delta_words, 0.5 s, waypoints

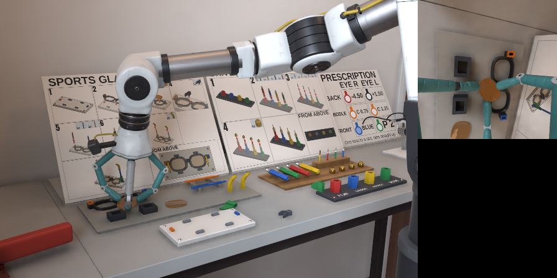R -173 377 863, -13 98 17, -13 -19 97, 35, tips 0 -22 168, 21 13 168, -22 13 168. Camera 369, 0 24 97, 100 0 0

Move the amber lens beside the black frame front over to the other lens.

R away 2 tipaway 0 close 15t500505497i493495496m507495496
